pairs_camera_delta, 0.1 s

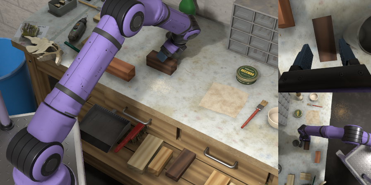R 107 -161 1815, -39 42 82, 57 -59 57, 62. Camera 1270, -2 -70 -71

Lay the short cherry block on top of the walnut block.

position x=-17 y=-1 z=-6 rotation rx=+0.1 ry=+0.0 rz=+0.0
